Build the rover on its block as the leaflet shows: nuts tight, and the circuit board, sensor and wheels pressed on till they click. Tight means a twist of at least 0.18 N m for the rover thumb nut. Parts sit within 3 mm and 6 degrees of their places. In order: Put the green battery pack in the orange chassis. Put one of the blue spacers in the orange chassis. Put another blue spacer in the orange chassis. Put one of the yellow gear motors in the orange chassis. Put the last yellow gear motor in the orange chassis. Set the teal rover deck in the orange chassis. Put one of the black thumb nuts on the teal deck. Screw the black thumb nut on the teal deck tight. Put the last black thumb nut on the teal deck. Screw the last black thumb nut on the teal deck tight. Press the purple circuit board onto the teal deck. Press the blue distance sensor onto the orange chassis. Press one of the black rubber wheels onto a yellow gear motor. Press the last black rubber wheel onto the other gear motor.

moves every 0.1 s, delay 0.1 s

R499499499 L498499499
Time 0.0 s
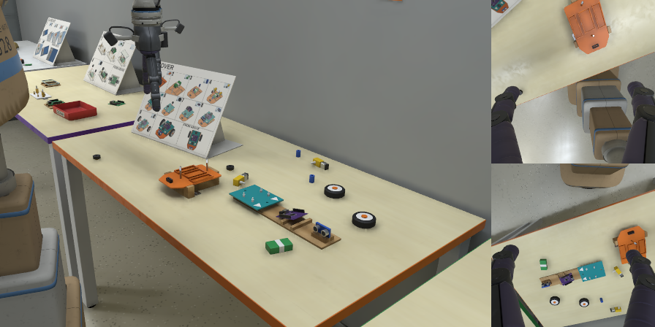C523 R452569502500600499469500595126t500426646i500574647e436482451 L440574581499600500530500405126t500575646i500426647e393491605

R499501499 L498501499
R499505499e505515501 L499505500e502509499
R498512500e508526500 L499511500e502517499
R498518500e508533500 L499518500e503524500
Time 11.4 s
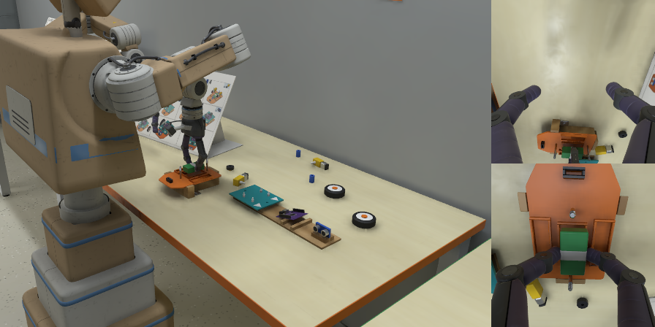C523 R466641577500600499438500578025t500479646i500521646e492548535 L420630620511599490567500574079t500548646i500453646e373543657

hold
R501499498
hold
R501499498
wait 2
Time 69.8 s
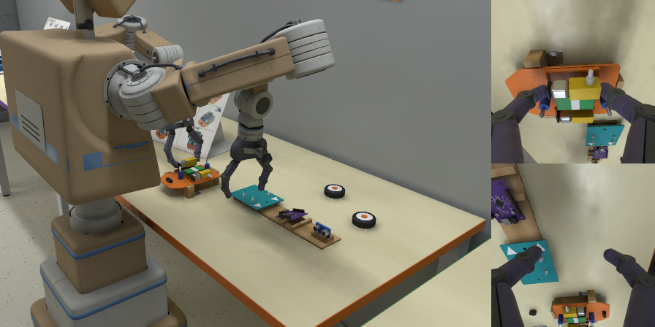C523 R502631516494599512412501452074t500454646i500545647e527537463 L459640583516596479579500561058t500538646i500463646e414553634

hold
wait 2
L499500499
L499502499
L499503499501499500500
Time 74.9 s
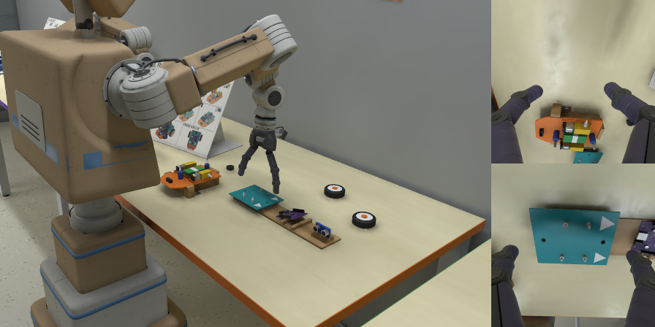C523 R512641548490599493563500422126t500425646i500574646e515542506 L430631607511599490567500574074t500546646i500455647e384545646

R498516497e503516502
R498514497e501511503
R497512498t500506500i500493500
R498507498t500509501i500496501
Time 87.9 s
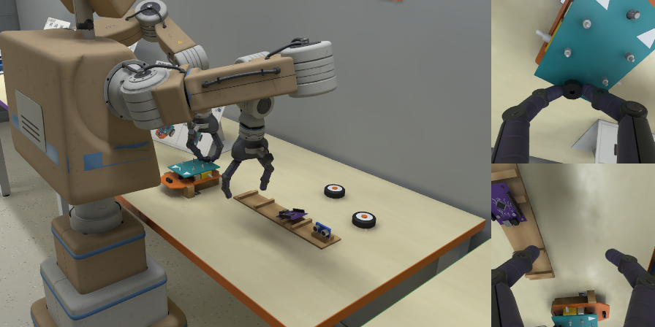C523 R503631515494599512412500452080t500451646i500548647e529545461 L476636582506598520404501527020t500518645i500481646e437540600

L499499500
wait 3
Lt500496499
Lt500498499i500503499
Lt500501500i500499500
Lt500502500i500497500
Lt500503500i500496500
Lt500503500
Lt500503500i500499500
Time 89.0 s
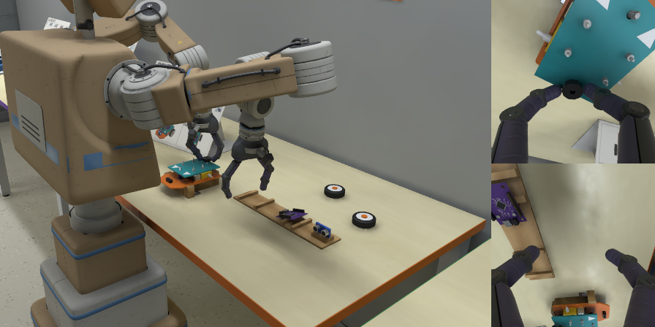C523 R503631515494599512412500452080t500451646i500548647e529545461 L476637582506598520404501527025t500520646i500478646e437540600

Lt500503500i500499500
hold
L499498501495497501500i500499501
L499497502489493502500
L499497502486493503500
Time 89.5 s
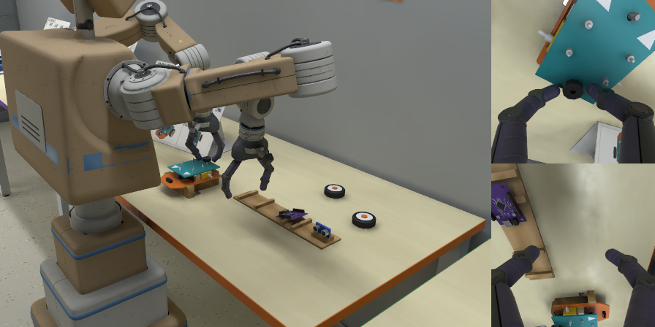C523 R503631515494599512412500452080t500451646i500548647e529545461 L476636582505599515403501524031t500524646i500476646e437540601

L499498502487494503500
L500499501491496502500
L499500500497498501500
L498500500
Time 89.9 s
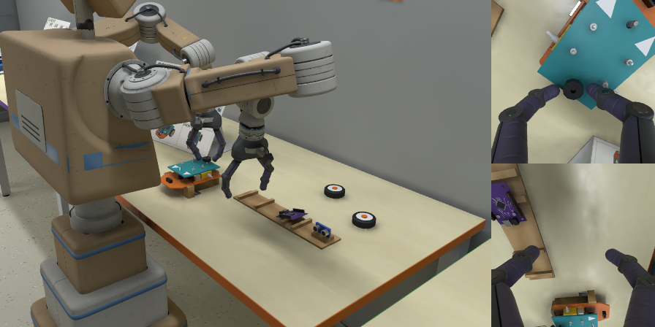C523 R503631516494599512412500452080t500451646i500548647e529545461 L477636582500600500401500517032t500524646i500476647e434542609

L498500500
hold
hold
L499499500500501500500t500499501i500503500
L499499500499503500500t500492501i500508500
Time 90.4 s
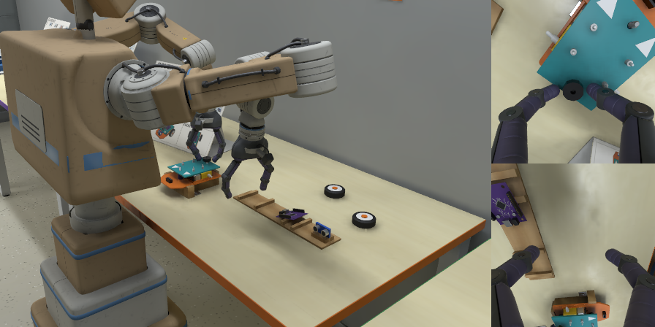C523 R503631515494599512412500452080t500451646i500548647e529545461 L476637582500600501401500516032t500524646i500476647e434543609

L498499501499508500500t500497499i500506498
L498499501500516500500t500496500i500504500
L499498500500533500500t500497499i500502499
L499498499500548500500t500493498i500508498e501490492
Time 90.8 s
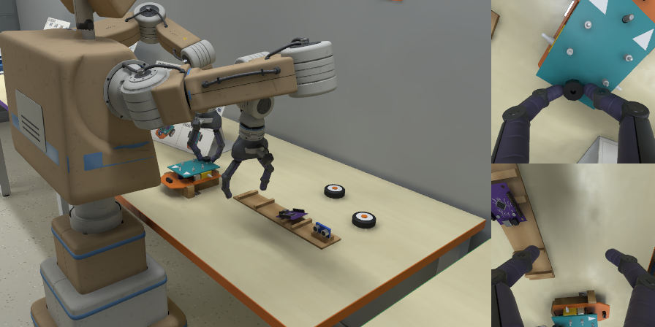C523 R503631515494599512412500452080t500451646i500548647e529545461 L476637583500600500404500528023t500520646i500481646e434542609

L498499500500555499500t500490496i500513495
L498499500500558499500t500489496i500515494
L498498500500559500500t500490497e500487490
L499498500500557500500i500514495
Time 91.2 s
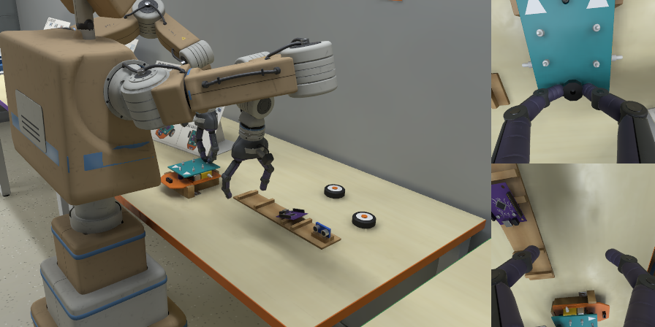C523 R503631515494599512412500452080t500451646i500548647e529545461 L476637582501600500451500587019t500518646i500482646e434538606

L499498500500556500500e501497495
L499498500500557500500e501502500
L498499501500557500500e501504501
L499499500500558500500
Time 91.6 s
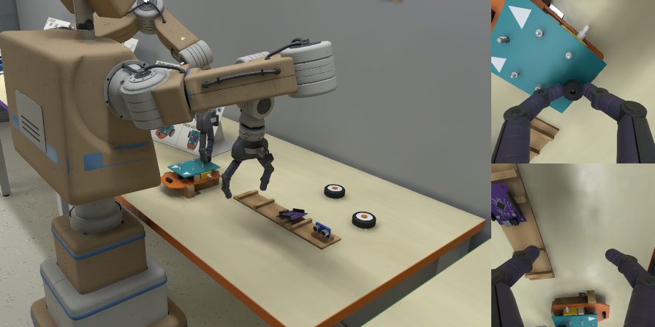C523 R503631515494599512412500452080t500451646i500548647e529545461 L475637581500600500532500595019t500518646i500482646e434535604

L498499500500557500500e500499499
L498499500500559499500e501503501
L498499500500558500500e501502500
L499499500500558500500e501501499
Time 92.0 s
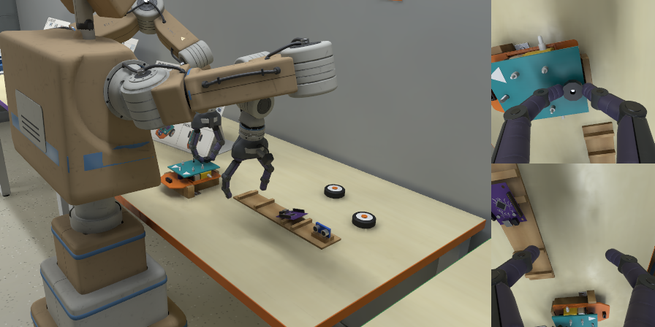C523 R503631515494599512412500452080t500451646i500548647e529545461 L474637582500600500592500539019t500518646i500482646e434535604

L499499500500558500500e500501501
L499499500500559500500e500502501
L499499500500559500500e500501500
L498499500500557500500e500501501
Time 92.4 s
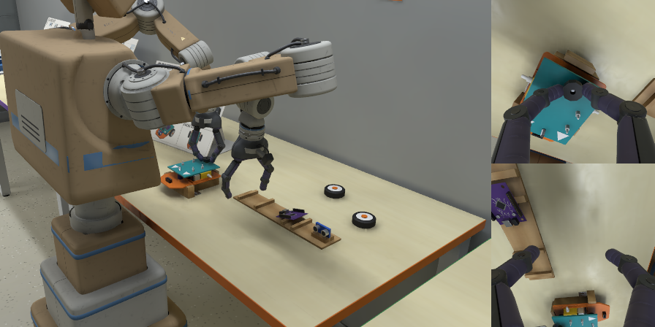C523 R503631515494599512412500452080t500451646i500548647e529545461 L474637583499600500590501456019t500518646i500482646e434535604

L498499500500557500500
L499499500500557500500e500500500
L499499501500559500500e500503502
L499499501499558500500
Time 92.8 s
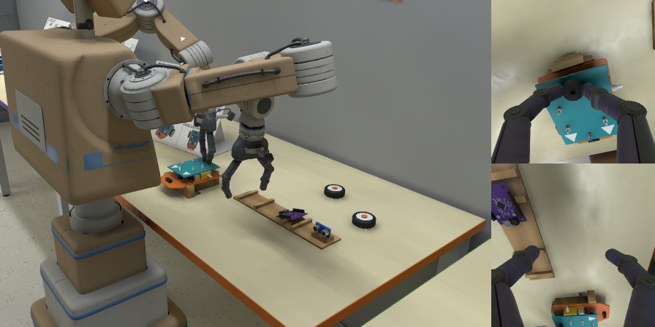C523 R503631515494599512412500452080t500451646i500548647e529545461 L475637584499600501527501404019t500518646i500482646e434535603

L499499500500557500500
L498499500500554500500t500493497i500511496
L499498500500535500500t500498499i500504499
Lt500501500i500499500
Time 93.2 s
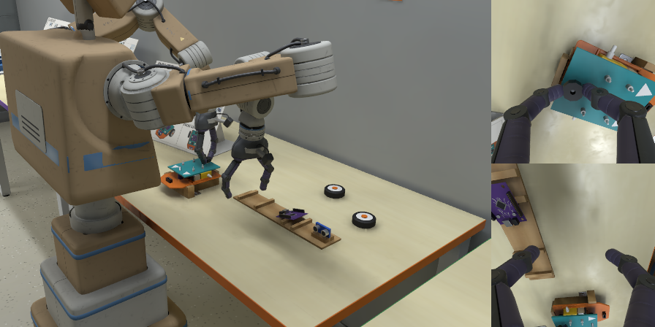C523 R503631515494599512412500452080t500451646i500548647e529545461 L476637584499600501447500415019t500518646i500482646e434532601

L499498500500494499500t500503500i500497500
L498497500500481499500t500505500i500495500
L498497500499465500500
L498497501500451500500
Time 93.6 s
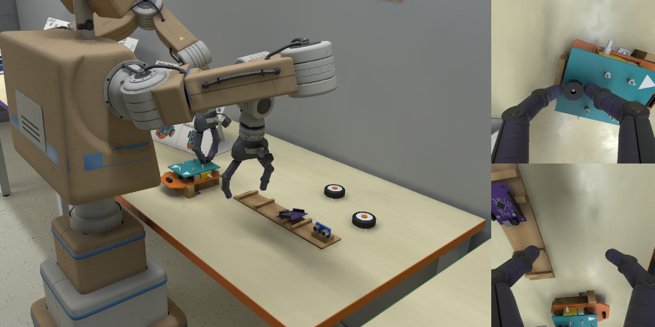C523 R503631515494599512412500452080t500451646i500548647e529545461 L476636583500600501448501415026t500522646i500479646e433532601

L499498500500443500500t500501500
L499499500500442500500i500499500
L498499500500442500500
L498499500500442500500
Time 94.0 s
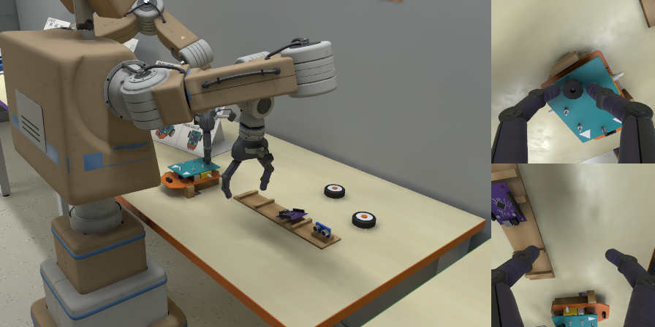C523 R503631515494599512412500452080t500451646i500548647e529545461 L475636584499600500512500401031t500524646i500477646e434537605

L498499500500443500500
L499499500500442500500
L499499500501442500500
L498499500500442500500
